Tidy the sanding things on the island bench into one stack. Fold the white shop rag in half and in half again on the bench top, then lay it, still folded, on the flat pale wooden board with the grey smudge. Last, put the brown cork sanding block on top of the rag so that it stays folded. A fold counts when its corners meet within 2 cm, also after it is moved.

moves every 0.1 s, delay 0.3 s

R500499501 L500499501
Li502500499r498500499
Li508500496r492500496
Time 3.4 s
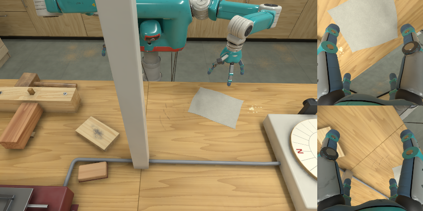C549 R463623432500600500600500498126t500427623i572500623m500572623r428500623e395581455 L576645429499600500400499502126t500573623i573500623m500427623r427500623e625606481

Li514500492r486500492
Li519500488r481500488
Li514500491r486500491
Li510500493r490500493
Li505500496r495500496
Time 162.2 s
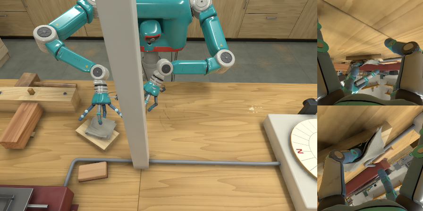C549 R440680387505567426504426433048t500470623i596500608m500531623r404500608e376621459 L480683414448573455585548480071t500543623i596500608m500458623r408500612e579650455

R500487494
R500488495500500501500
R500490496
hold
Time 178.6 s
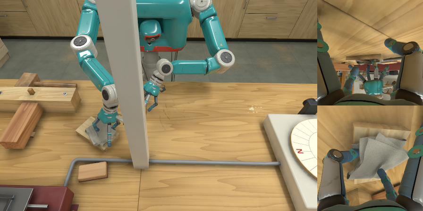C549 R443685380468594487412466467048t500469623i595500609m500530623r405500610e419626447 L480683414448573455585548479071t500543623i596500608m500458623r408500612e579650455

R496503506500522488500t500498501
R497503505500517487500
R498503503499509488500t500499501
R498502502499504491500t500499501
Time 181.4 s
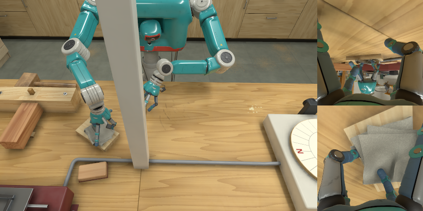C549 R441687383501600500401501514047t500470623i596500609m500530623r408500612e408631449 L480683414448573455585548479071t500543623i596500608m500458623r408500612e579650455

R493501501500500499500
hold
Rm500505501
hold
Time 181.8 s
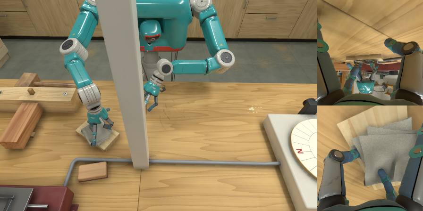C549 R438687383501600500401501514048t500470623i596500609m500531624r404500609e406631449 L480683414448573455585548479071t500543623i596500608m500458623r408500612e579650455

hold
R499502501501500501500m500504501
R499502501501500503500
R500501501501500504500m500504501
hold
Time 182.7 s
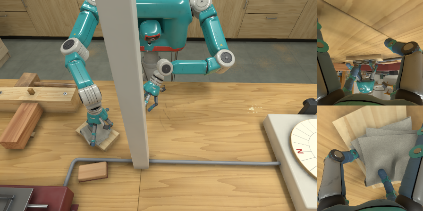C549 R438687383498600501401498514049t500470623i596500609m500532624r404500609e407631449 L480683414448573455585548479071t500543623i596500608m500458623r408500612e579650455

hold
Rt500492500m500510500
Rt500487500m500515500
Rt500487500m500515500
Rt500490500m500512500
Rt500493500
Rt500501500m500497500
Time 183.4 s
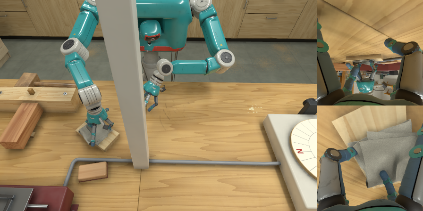C549 R437687383498600501401498514065t500462623i596500609m500540623r404500609e407631449 L480683414448573455585548479071t500543623i596500608m500458623r408500612e579650455

Rt500510499i498500501m500486498r501500501
Rt500515498i496500504m500477496r504500503
R500500501t500515497i493500505m500478495r507500505
Rt500510499i494500505m500487498
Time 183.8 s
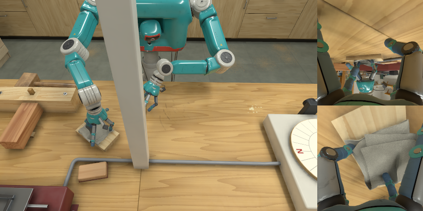C549 R437687383498600501401498514074t500458623i596500609m500545623r404500609e407631449 L480683414448573455585548480071t500543623i596500608m500458623r408500612e579650455

R500499501i495500504m500496500r505500504
R500499501t500502501i494500504m500501502r506500504
Ri498500501m500502502
R500500501t500500501i501500499m500502502
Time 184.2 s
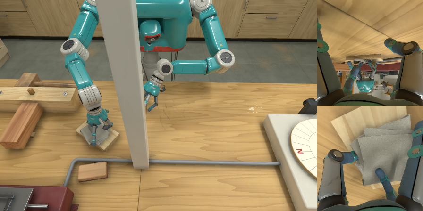C549 R437688383498600501401498514037t500474620i589500614m500524619r411500614e407631449 L480683414448573455585548480071t500543623i596500608m500458623r408500612e579650455

Ri501500499r500500499
Rt500499501i501500499m500503501r497500498
Ri502500498m500503501r495500497
R500498500500499503500t500502500i504500497m500498500r494500497
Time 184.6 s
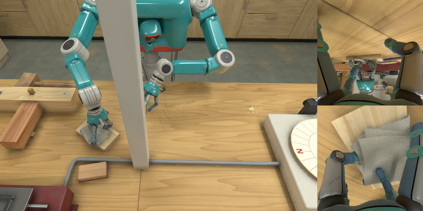C549 R437688383498600501401498514035t500476621i586500617m500524621r416500617e407631449 L480683414448573455585548479071t500543623i596500608m500458623r408500612e579650455

R501498500500497509500t500506499i501500499m500491498r498500499
R501497499500492514500t500511496i496500503m500484494r504500502
R502495498500487515500t500510497i495500504r504500503
R503494497500483514500t500504499i494500503m500495499r506500504
R504495498499480512500t500489504i510500492m500513506r490500492
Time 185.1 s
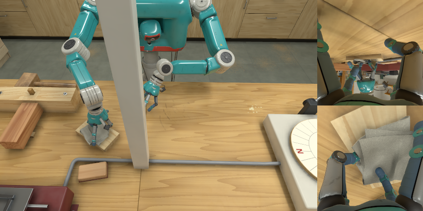C549 R437687383492600501401492512031t500478621i589500614m500522621r410500614e410630448 L480683414448573455585548480071t500543623i596500608m500458623r408500612e579650455

R504496498499480509500i511500492r491500493
R501497499499488505500t500491503i511500492m500512504r491500493
Rr495500496
R500499501
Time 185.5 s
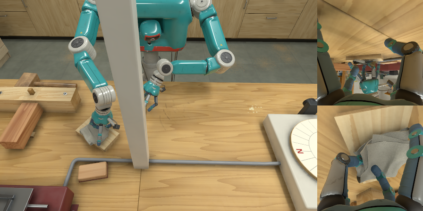C549 R438686382473596496405472489017t500483620i585500617m500514619r414500616e417628447 L480683414448573455585548480071t500543623i596500608m500458623r408500612e579650455

R500498501500500500500
R501498501500499500500
R503499500500497501500
R506500499500495501500
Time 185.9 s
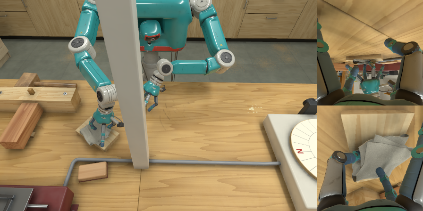C549 R438686381469595492408468479037t500475623i596500609m500525623r404500609e417628447 L480683414448573455585548479071t500543623i596500608m500458623r408500612e579650455

R509499499499493501500
R509499499499492502500t500498501
R509499499500491502500
R508499499500492501500t500497501
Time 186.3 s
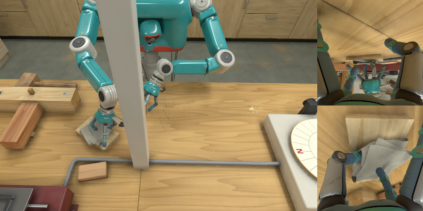C549 R440686381468594491409467474037t500476623i596500609m500526623r403500608e418628447 L480683414448573455585548479071t500543623i596500608m500458623r408500612e579650455

R506500499500494501500
R503500500t500496501
hold
hold
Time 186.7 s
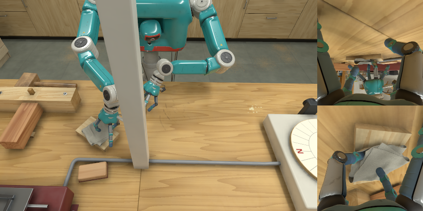C549 R444686380468594486414465464036t500476623i596500609m500526623r403500608e420628447 L480683414448573455585548480071t500543623i596500608m500458623r408500612e579650455

R501495501500498500500t500495502
R502491502500494500500
R502487502501488499500
R501486501502482498500t500501499
R500487500503477496500t500502499
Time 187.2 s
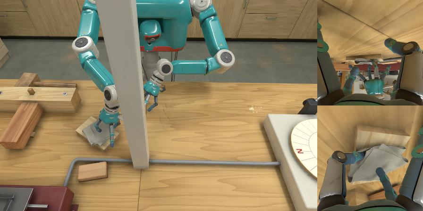C549 R444685380467593486415464461038t500474623i596500609m500526623r403500608e421627447 L480683414448573455585548480071t500543623i596500608m500458623r408500612e579650455

R500490499504474495500t500502499
R499491498505474495500
R499492498505475496500t500501500
R499493499504479496500
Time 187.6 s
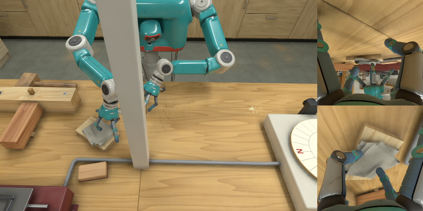C549 R445680380475595481426468441040t500473623i596500609m500526623r403500608e413626447 L480683414448573455585548479071t500543623i596500608m500458623r408500612e579650455

R499495500503484497500
R499497500502492499500
hold
hold
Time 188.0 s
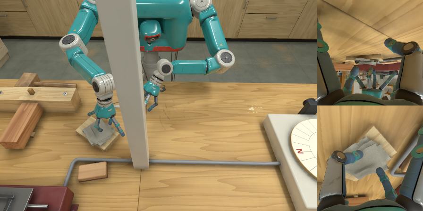C549 R445677379488597480450477416039t500474623i596500609m500526623r403500608e408625447 L480683414448573455585548479071t500543623i596500608m500458623r408500612e579650455

R500498501500500500500
hold
R500499500
R501500496498501501500
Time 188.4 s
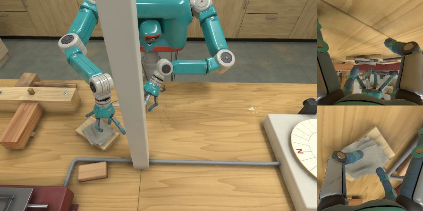C549 R445677378490598481457479412038t500474623i596500609m500526623r403500608e407625447 L480683414448573455585548480071t500543623i596500608m500458623r408500612e579650455

R502500491496502502500
R503501486495503502500
R504503483494503503500
R503506483493504504500
R502508485493504504500
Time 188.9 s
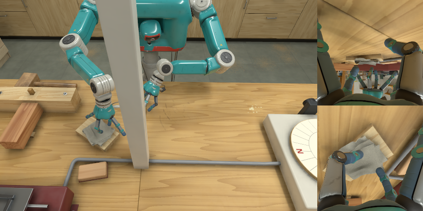C549 R445678376489597479456476414038t500474623i596500609m500526623r403500608e409624447 L480683414448573455585548480071t500543623i596500608m500458623r408500612e579650455

R501508489494503503500
R501505494496501502500
R500502498
R500500500499501500500
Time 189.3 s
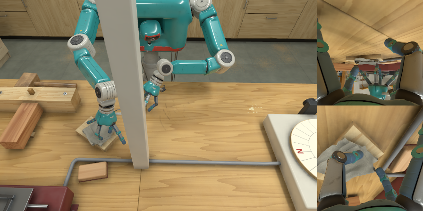C549 R446680370484595472453468418038t500474623i596500609m500526623r403500608e418625446 L480683414448573455585548480071t500543623i596500608m500458623r408500612e579650455

hold
R500498501
hold
R500501501
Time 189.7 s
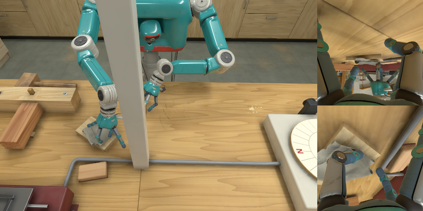C549 R447682367481593468452463421038t500474623i596500609m500526623r403500608e421626447 L480683414448573455585548479071t500543623i596500608m500458623r408500612e579650455

R500504501
R501504501
R500503501
hold
hold
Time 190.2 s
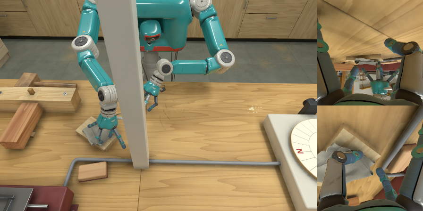C549 R447683367481593468451463421038t500474623i596500609m500526623r403500608e421626447 L480683414448573455585548479071t500543623i596500608m500458623r408500612e579650455

hold
R501499501
R501500501
R500500501
hold
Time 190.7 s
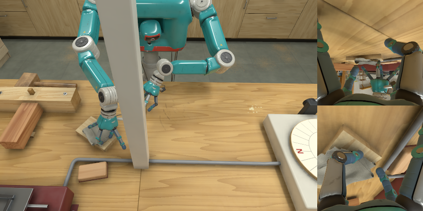C549 R447685367481593468452463421038t500474623i596500609m500526623r403500608e421627447 L480683414448573455585548480071t500543623i596500608m500458623r408500612e579650455

R500499502
R501499503
R502499504
R503499505t500498500
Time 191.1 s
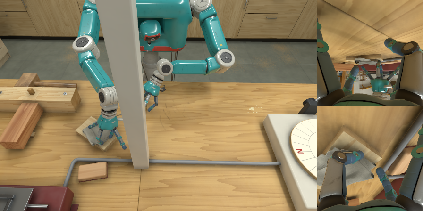C549 R447685367481593468452463421038t500475623i596500609m500526623r403500608e422627447 L480683414448573455585548479071t500543623i596500608m500458623r408500612e579650455

R504499506
R503499505t500497501
hold
hold
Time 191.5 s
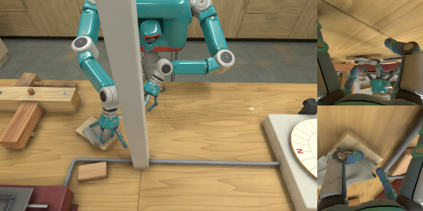C549 R448685368481593468452463421037t500476623i596500609m500526623r403500608e420627447 L480683414448573455585548480071t500543623i596500608m500458623r408500612e579650455

hold
Rt500497501
R499499499
R497499497
R496499495t500497501
R496499494
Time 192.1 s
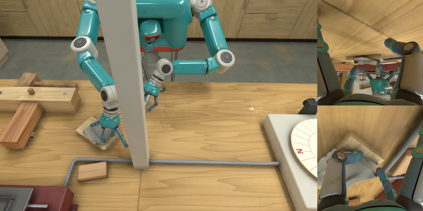C549 R448685369481593468451463421038t500475623i596500609m500526623r403500608e419628447 L480683414448573455585548480071t500543623i596500608m500458623r408500612e579650455

R497499495
R498500498t500498501
R498500499
hold
